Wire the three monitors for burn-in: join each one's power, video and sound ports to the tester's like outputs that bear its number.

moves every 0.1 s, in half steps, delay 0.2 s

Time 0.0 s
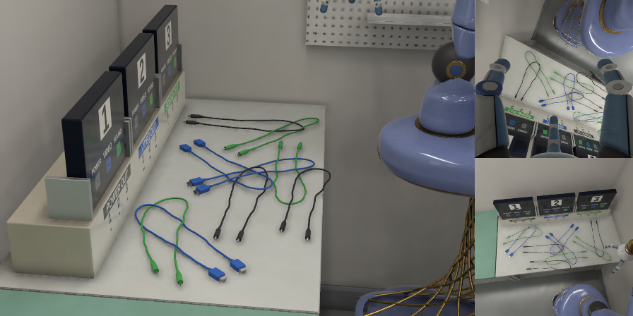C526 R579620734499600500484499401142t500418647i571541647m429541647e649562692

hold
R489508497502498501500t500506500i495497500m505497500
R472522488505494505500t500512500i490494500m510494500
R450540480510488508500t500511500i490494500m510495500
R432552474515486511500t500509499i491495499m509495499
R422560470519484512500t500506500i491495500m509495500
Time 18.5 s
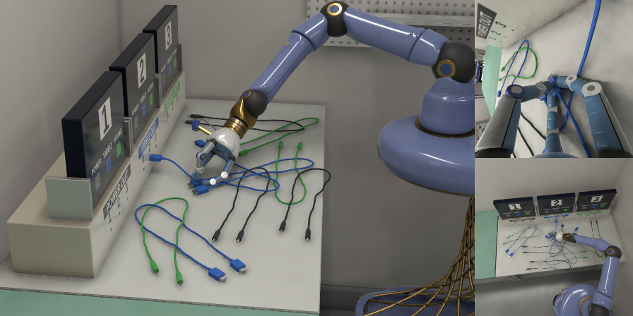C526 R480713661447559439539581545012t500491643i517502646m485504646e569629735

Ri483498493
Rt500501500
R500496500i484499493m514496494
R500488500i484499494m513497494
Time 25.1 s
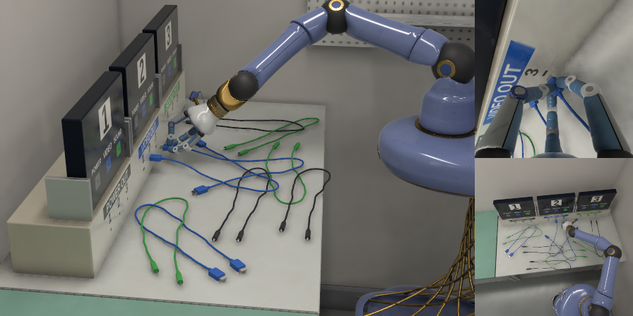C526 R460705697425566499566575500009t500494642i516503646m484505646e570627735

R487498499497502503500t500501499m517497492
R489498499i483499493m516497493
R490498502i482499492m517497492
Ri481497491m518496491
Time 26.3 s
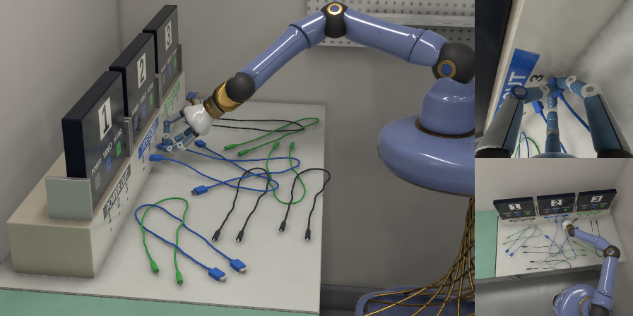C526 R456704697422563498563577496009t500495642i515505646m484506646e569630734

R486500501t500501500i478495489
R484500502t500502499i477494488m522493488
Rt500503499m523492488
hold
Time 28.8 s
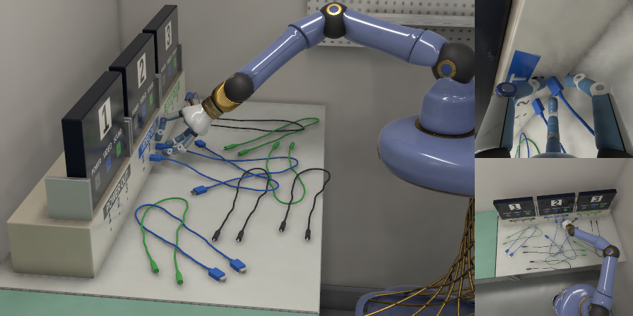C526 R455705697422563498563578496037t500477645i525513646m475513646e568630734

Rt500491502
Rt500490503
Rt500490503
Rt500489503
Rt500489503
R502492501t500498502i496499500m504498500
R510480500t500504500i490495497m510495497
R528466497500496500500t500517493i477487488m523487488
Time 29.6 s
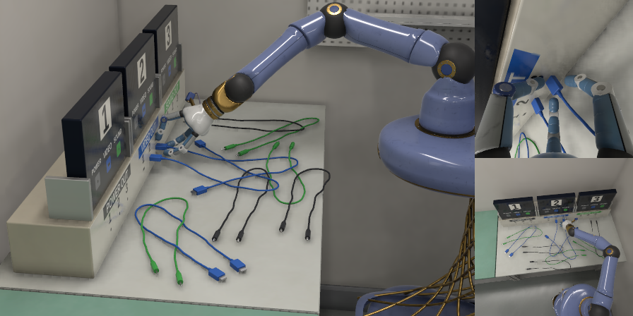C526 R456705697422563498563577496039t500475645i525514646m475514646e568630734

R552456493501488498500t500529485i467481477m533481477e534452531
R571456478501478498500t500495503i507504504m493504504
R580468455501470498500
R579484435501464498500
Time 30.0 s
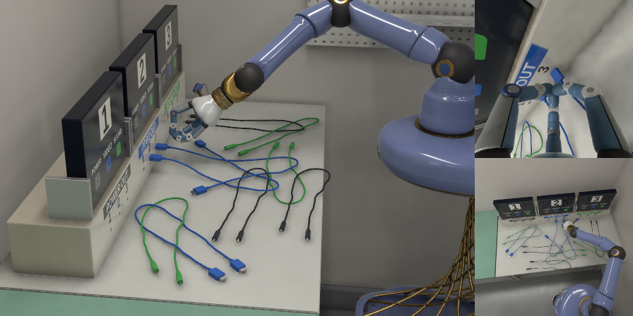C526 R466696695423563492563577502000t500490640i507502638m494503638e575620740

R573498420501462498500e520484514
R567510413500462500500t500499499e510504514
R563516412499462504500e503518514
R556520412500462506500t500499500e497530511
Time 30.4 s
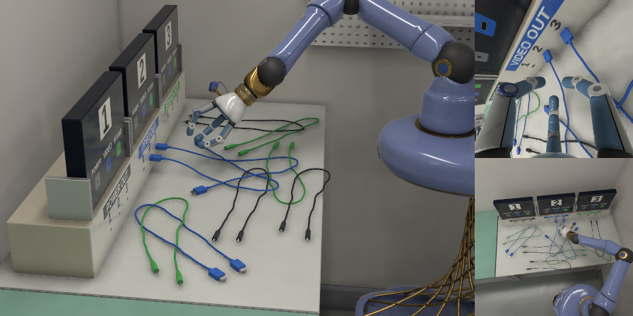C526 R481695678428564474561577519033t500476647i521512646m479512647e580616743

R549528416500464506500e490546511
R532532430498472507500e485552506
R509534452497482505500e481548497
R498528474499490502500e484534494
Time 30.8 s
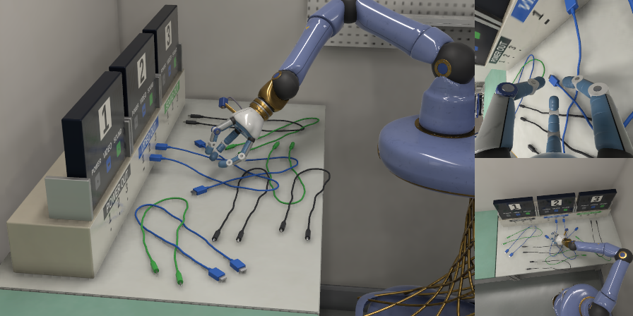C526 R491699662433561458552579532034t500475647i521512647m479513647e579622745

Re493518498
R500502500
hold
hold
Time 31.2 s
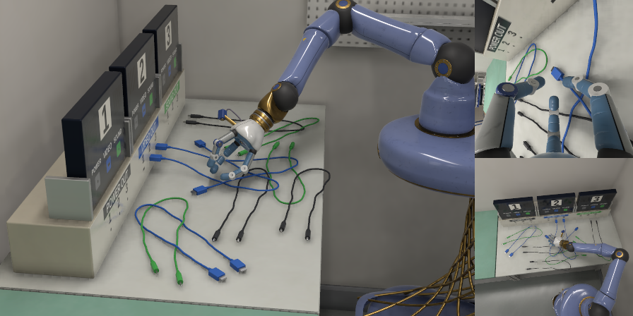C526 R491704657434559454548581534034t500475647i521512647m479513647e576629744

R478510487500498500500
R457522476500496500500
R456534474500496500500
R469536483
R483532490500498502500
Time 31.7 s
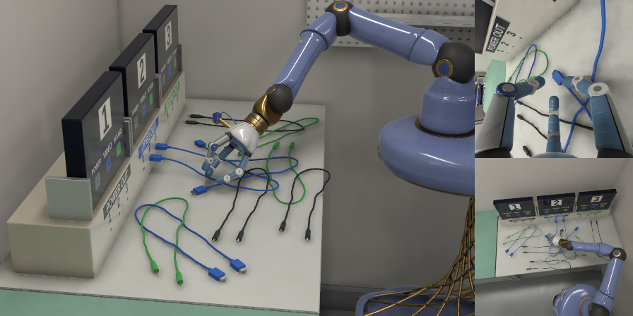C526 R486706655435559453548580535034t500475647i521512647m479513647e573631741

R492526492
R498516499
hold
R498508499i501506502m499506502
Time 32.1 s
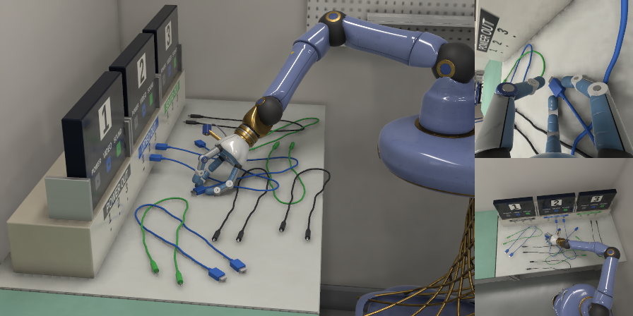C526 R482712652435559451547581536031t500475647i521509646m479509646e569637737

Rm498507502
Rt500504500i498505502m502505502
Rt500506499i496502501m504503501
R496506499t500506500i495502501m504502501
Rt500505500i495502501m505502501
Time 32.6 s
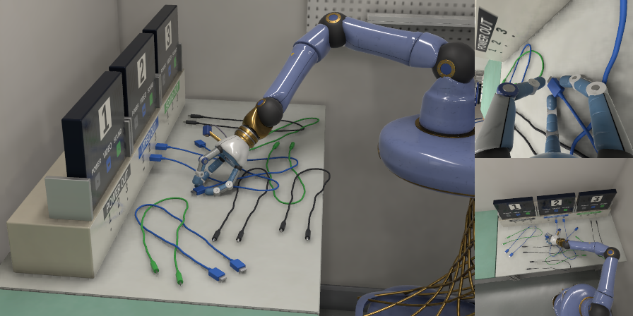C526 R482713652435559451547581536026t500478647i520507646m480507646e569637737

Rt500504500i496502501m504502501
Rt500502499i496502499m504502499
Rt500505497i491499496m509499496
Rt500509495i485496492m515496492
Rt500509495i484495492m516496492
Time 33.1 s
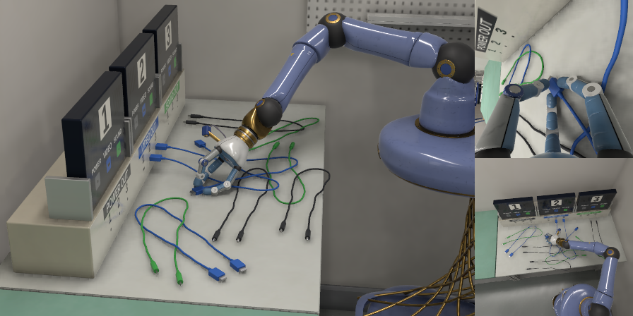C526 R482713652435559451547581536018t500484646i516505646m483505646e569637737

hold
Rt500502499i485497493
hold
hold
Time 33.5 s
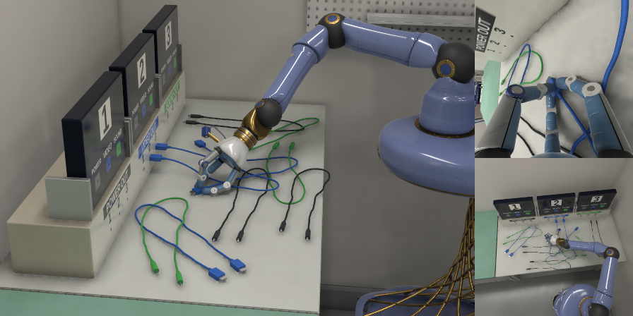C526 R482713652435559451547581536011t500492641i515503645m484504645e569638737

hold
R502498500
R500492500
R500484500
R500476500
R502472500
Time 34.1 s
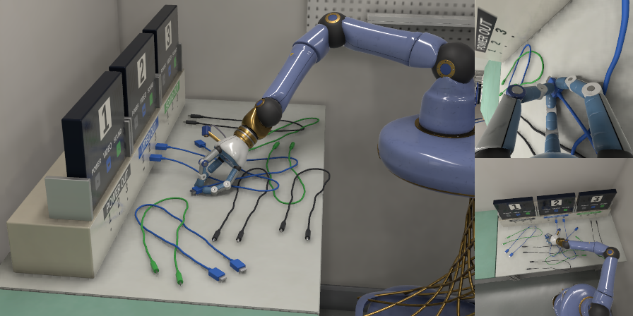C526 R482712652435559452547581536011t500492641i515503645m484504645e569637737

R502472500
R500474500
R500484500
R500494500
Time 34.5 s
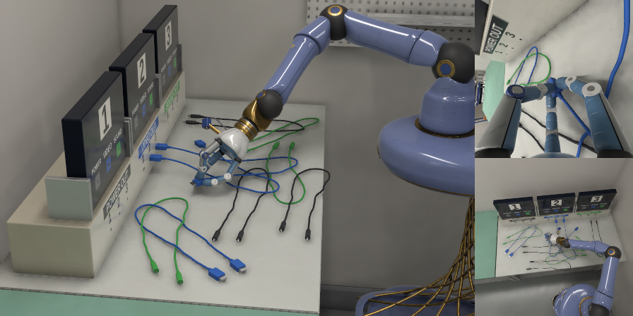C526 R482707652435559452547581536011t500492641i515503645m484504645e569632736

hold
hold
R507500494500494500500
R516500488500488500500t500500499
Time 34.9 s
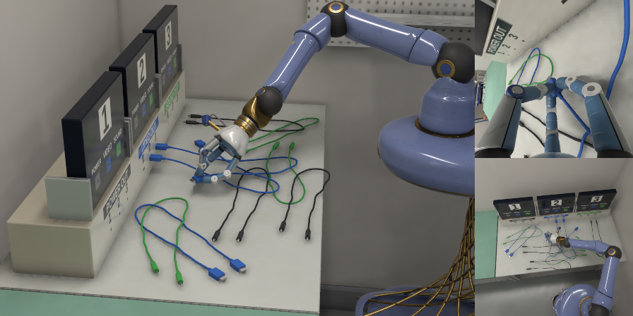C526 R482705652435559452547581536011t500492641i515503645m484504645e570629736

R524500482500482500500t500500499
R530500478500476498500t500500501
R534500471500472498500t500501500
R539500466500468500500
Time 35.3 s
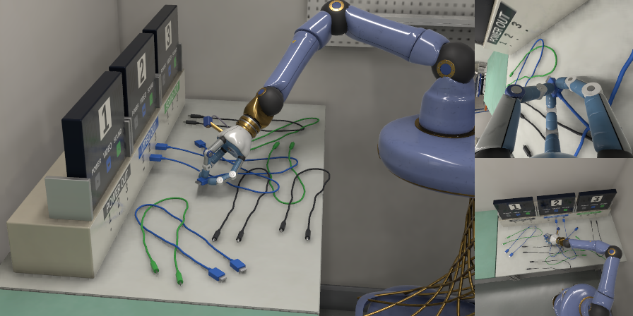C526 R487706648442559444542581541011t500492641i515503645m484504645e570627735

R543502467500466500500
R544502469500464500500
R541500467500464500500e492470467
R541498465500466498500e490468459
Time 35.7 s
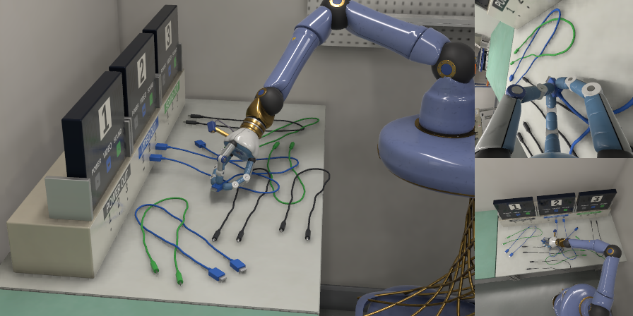C526 R496706640457559432531581550011t500492641i515503645m484504645e569623732

R540498463500466498500e487474458
R537504466500468500500e487482458
R529518474500474500500e485498463
R518530481500484500500e484516475
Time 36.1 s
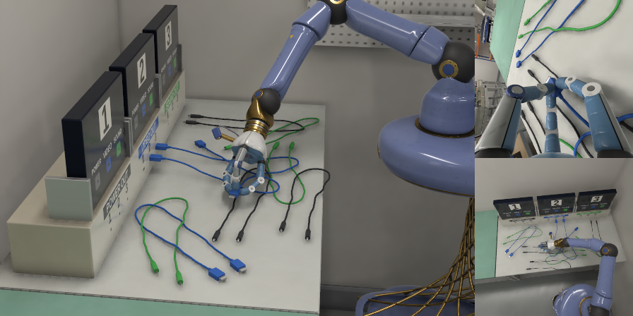C526 R504706634473559424520581556011t500492641i515503645m484504645e567618726

R508532492500492500500e487522489
R502524500
R500512500
hold
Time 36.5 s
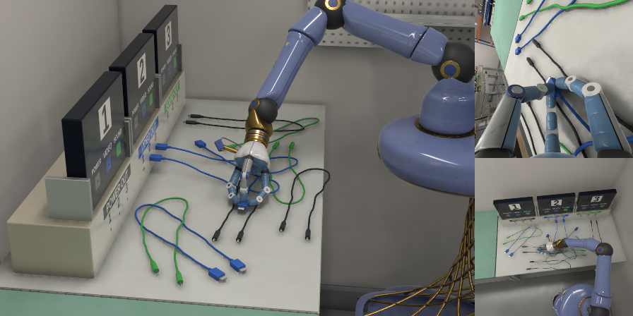C526 R507712630481559421513581557011t500492641i515503645m484504645e564621720

Rt500502500i484496493m516496493
hold
Ri485495493m515495494
Rt500497501i490498495m510498496
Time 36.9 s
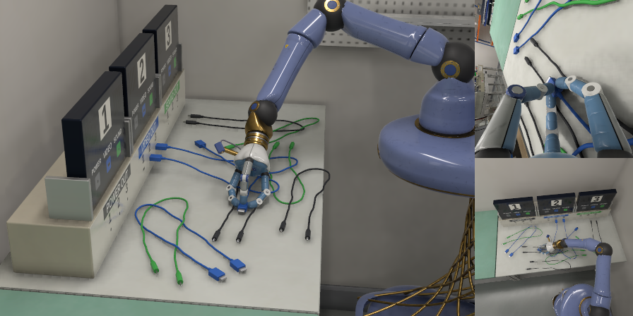C526 R507713630481559421513581557010t500493642i515503645m484503645e564621720

Rt500489503i499503499m501503499
Rt500485504i506507501m495507501
Rt500487504i506508502m494507502
Rt500493502i506508502m495508502
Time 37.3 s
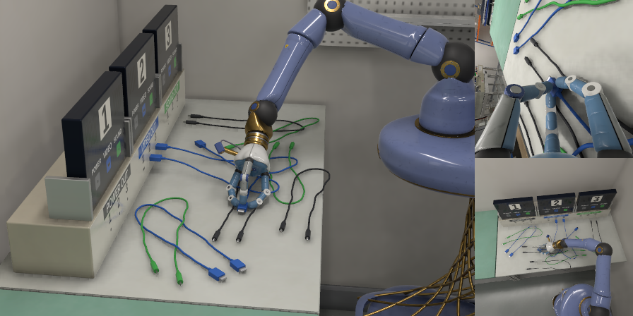C526 R507713630481559421514581557016t500486644i517504645m483504645e564621720

R500502502i504509502m496509502
Ri503509502m497509502
Ri503509502m497509502
Ri503509502m497509502
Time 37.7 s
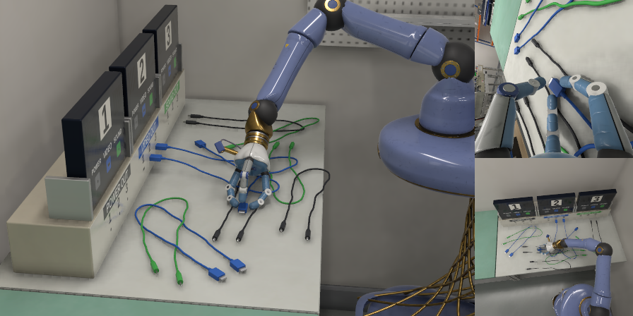C526 R507712630481559421513581557029t500476647i520508646m480508646e564621720

Ri503509502m496509502
Ri503509501m496509501
Ri503510501m496510501
R501504504
R499494504
R499478504i502509501m497509502
R499450504
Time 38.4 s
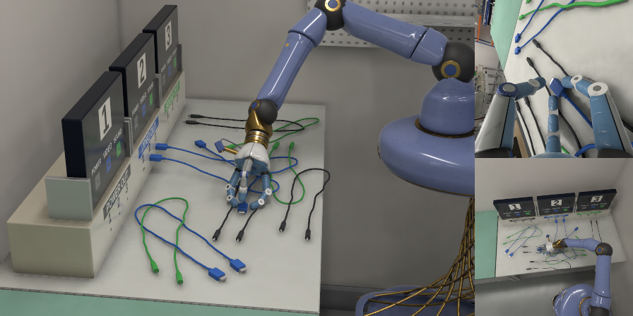C526 R507711630481559421513581557032t500476647i521512646m479512646e564620720

R500428502i500499501m500499501
R502426500i499494500m502494499
R502438500i498493499m502493499
R502464500m502495499
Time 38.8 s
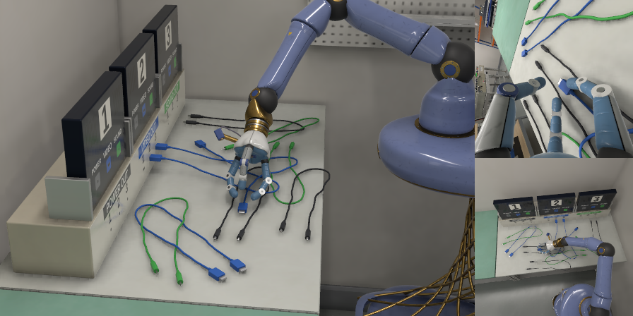C526 R507702631481559422514581558040t500476647i523519647m477519648e567612719

hold
hold
hold
hold
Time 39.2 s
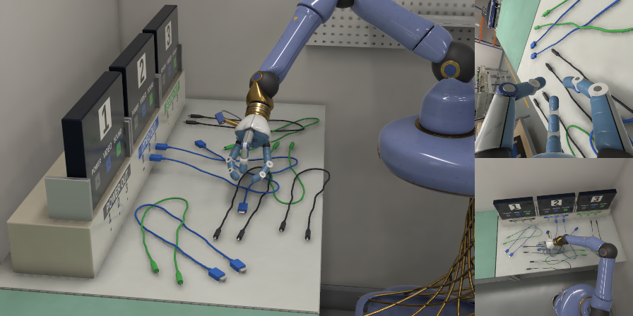C526 R508694631481559422514581558033t500476647i521513647m479512647e570605718

B505506501
B515515504
B524525506
B530532507
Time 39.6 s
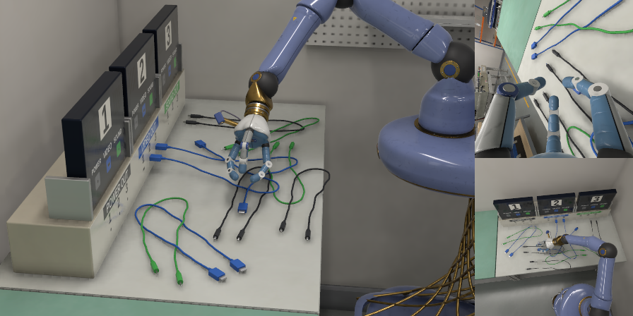C526 R505693628481559421513581557032t500476647i521512646m479512647e567605715

B534536508
B535536509
B531532507
B524525506
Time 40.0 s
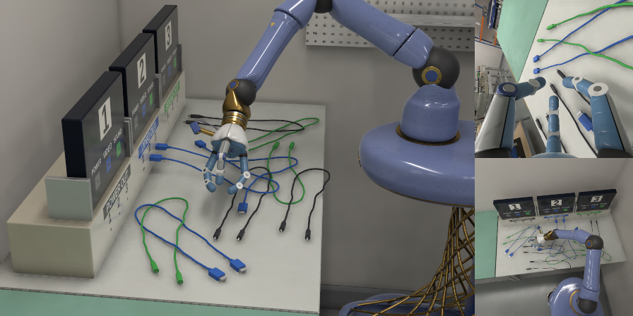C526 R492694614483559421512581558032t500476647i521512646m479512647e555605705

B515516504
hold
hold
hold
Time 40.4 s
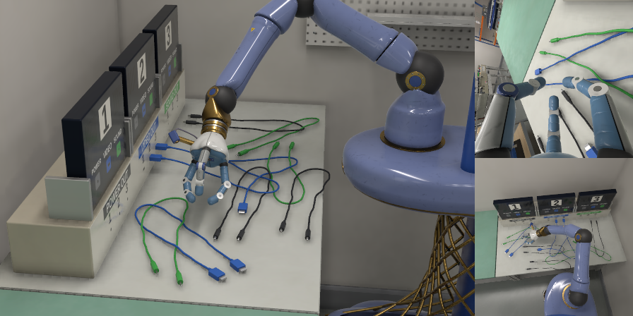C526 R483694604484559421511581558032t500476647i521512646m479512647e543605694

hold
R499502488502494500500t500499500i501500500
R500502475504486499500
R499506461506478500500
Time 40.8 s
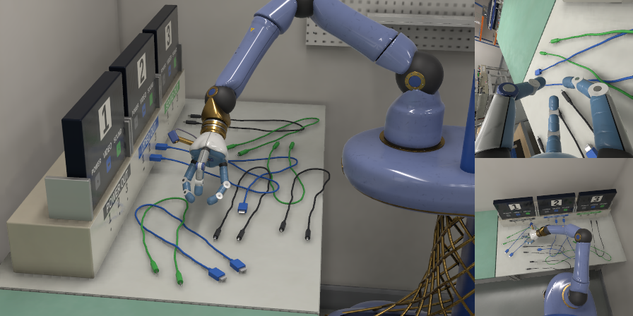C526 R483694604485559421511581558032t500476647i521512646m479512647e542605693

R498508451506472500500
R499508447506468499500e478518419
R499506445504468499500e479522415
R500506442502468500500e480532418
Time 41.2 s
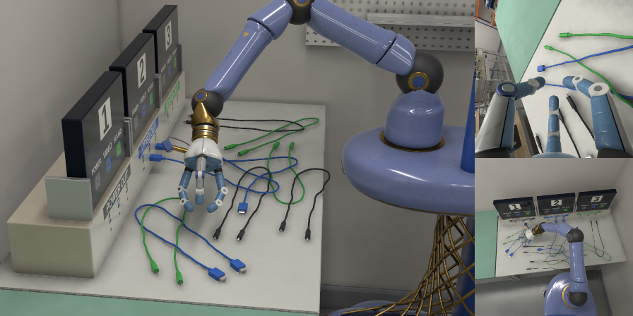C526 R483696594502563422499578563034t500475647i522512647m479512647e537608679

R498510443500468500500e481546422
R499512445498468499500e481558424
R501516446496468499500e485568430
R502520452496470499500e488576435
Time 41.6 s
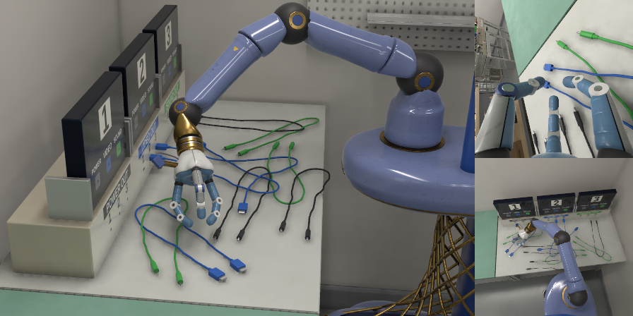C526 R484697583518563425486578561034t500475647i522512647m479512647e534614666

R506524457494474500500e491580438
R508524467494482500500e496564451
R506522476496490499500
R503514489
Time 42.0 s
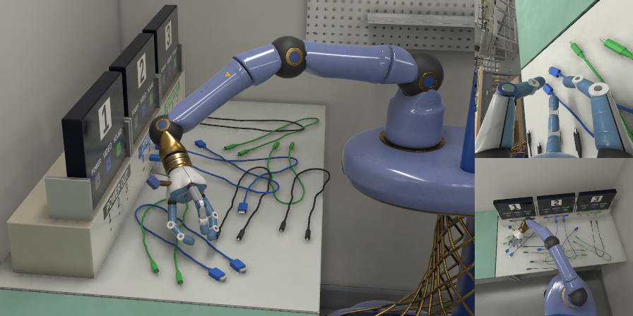C526 R485702574535560428474580554034t500475647i522512647m479512647e531630651

R501506498500500500500
hold
hold
R506504484
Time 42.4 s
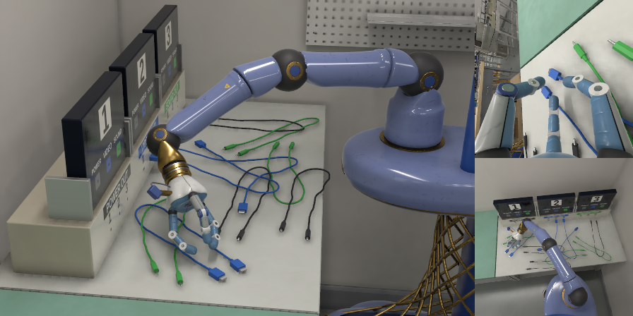C526 R486704571537559429473581553034t500475647i522512647m479512647e531636647

R515512468
R520520458498498500500
R523522459
R517526469
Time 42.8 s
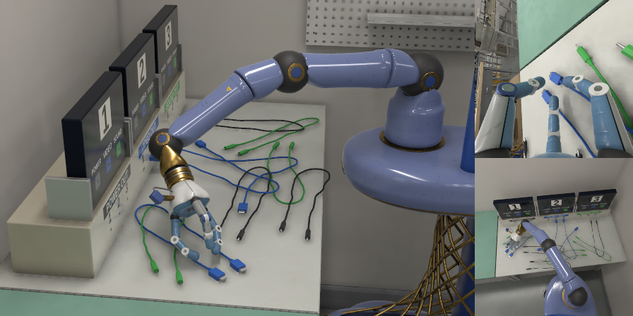C526 R488706567537559429473581553034t500475647i522512647m479512647e532637645

R511530479
R506526490
R503520495
Ri500502501m499503500
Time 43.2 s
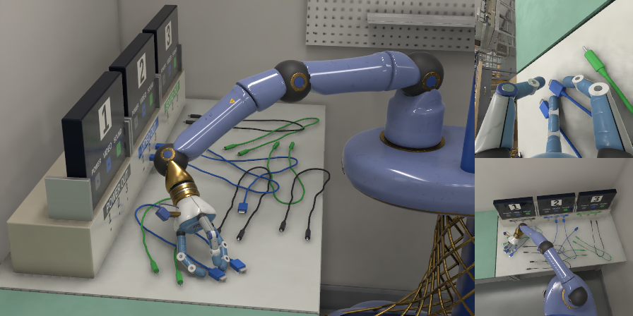C526 R491712561538559428473581552033t500475647i522511646m479511647e533641641

Ri500504501
Ri501506502m498506501
Ri501507502m498507502
Rt500503500i498504502m501505502
Rt500505500i496502502m503503502
Rt500505500i496501501m504502501
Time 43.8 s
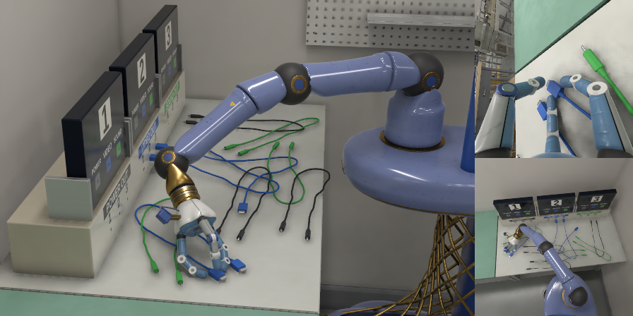C526 R491712561537559428472581552030t500475647i521508645m479508645e533642641

Rt500505500i495501501m505501501
Rt500505500i495501500m505501501
Rt500502499i496502499m503503499
Rt500504497i491499496m508500496
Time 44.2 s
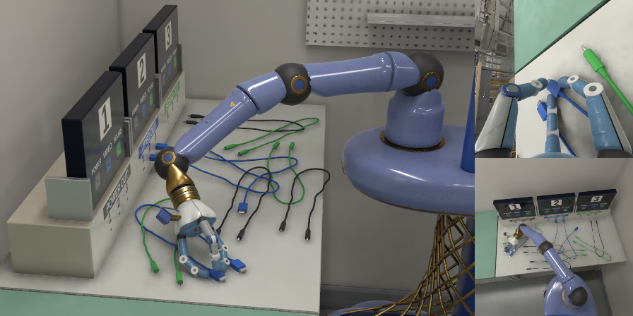C526 R491713561537559428472581552022t500481647i518506646m482506646e533642641

Rt500508495i486496493m513497493
Rt500509495i484495491m516495492
Ri484495492
Rt500503499i485496493
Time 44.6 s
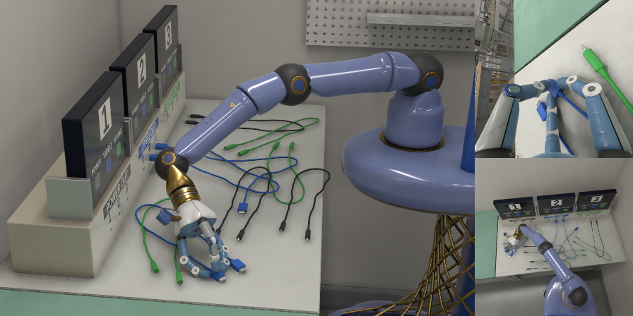C526 R491713560538559428473581552015t500487644i516505645m483505645e533643641

Rt500501500
hold
hold
Ri485497493
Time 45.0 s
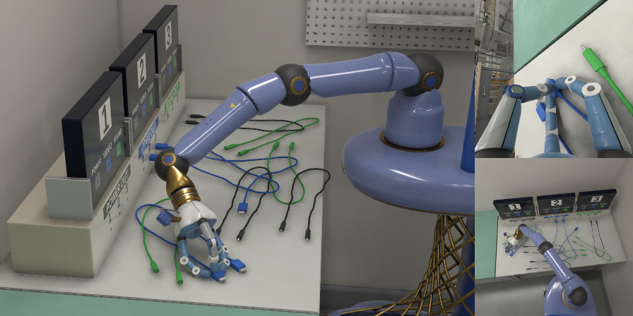C526 R491713560538559428472581552011t500492641i515503644m483503645e533643641

R500492502
R500484502
R500476502
R502472500
R502470500
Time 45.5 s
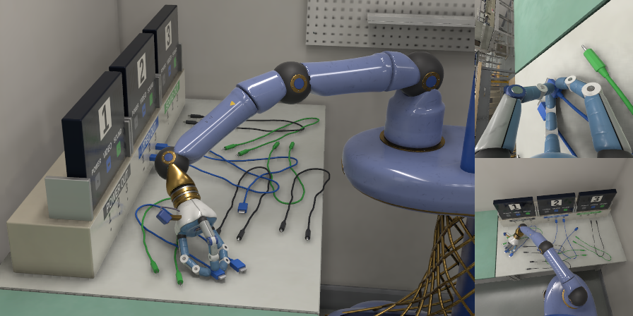C526 R491712561538559428472581552011t500492641i515503644m483503645e533641641

R500472500
R500484500
hold
hold
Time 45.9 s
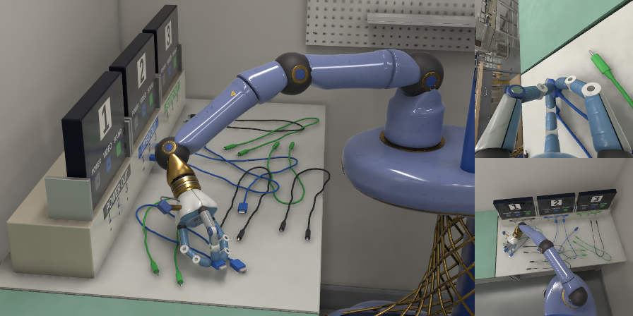C526 R492706561537559428472581552011t500492641i515503644m483503645e533636641

R500498500
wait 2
R498500509500506502500
R495500520500512502500i485498493
R492498535500520500500
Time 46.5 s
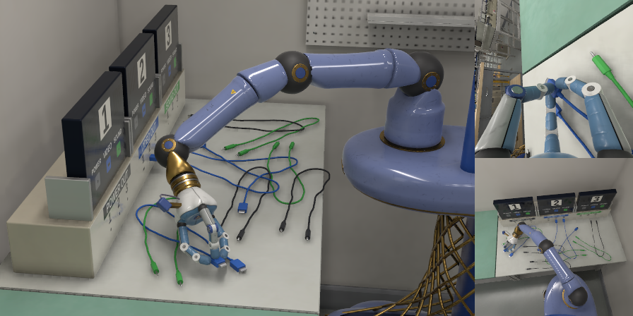C526 R492705560538559428472581552011t500492641i515503644m483503645e533636641

R491498546502526500500
R491498554502532500500e502436559
R492498558502536500500
R491496562500538500500
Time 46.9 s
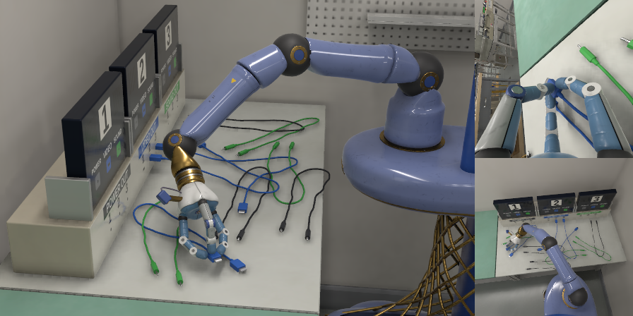C526 R490705567527559424479581556011t500492641i515503644m483503645e533625648

R491496562500536500500
R490498560502536500500
R487498557502536500500m516498493
R488498559502536500500
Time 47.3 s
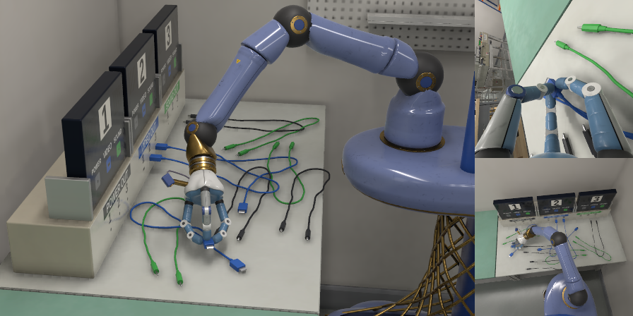C526 R487705579505559420495581559011t500492641i515503644m483503645e535613662

R488500561502536500500
R490500558502536500500i485497493
R487498557500538500500
R487498557500538500500
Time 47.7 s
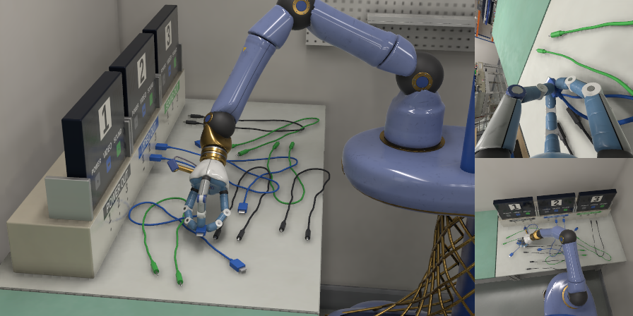C526 R483705593481560423514580559010t500493641i515503644m483503644e538606678

R491498556502536500500e515486537
R493500555501536498500e521452468
R489500554502538500500e523438420
R483498556500538502500e525446409
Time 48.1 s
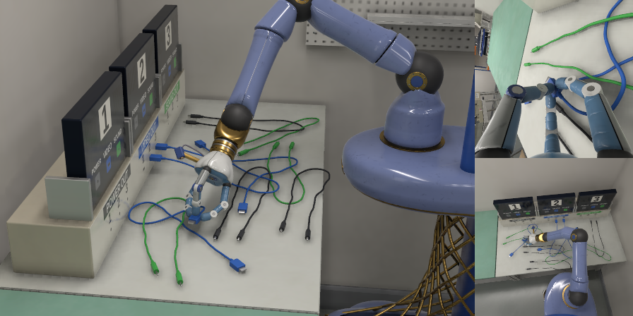C526 R481705606462561431530579553010t500493641i515503644m483503644e542602685

R481494556500538502500e523458418
R481494556502540500500e520468431
R481492556502540500500e520474441
R483494556502538501500e520482441
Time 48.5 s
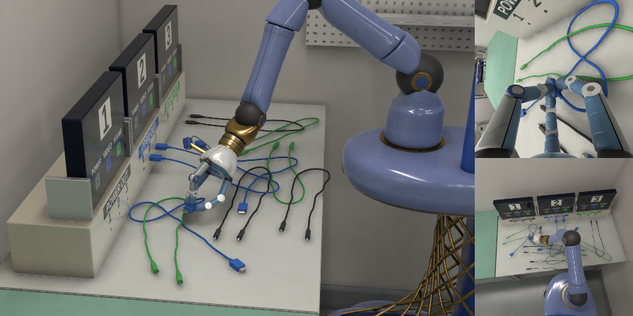C526 R478705617447561442542579545010t500493641i515503644m483503644e545595673

R485494557502538501500e519486437
R485496555500540500500e517490434
R484496553500540500500e516496432
R484496553502538500500e517500434
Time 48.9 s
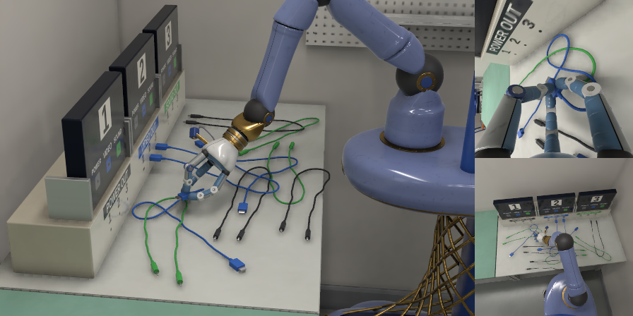C526 R474704631432562462554578530010t500493641i515503644m483503644e550590658

R485494555502538501500e517504434
R483494556500540502500e515508435
R480496552500540500500e514514433
R480496550500538500500e514520431
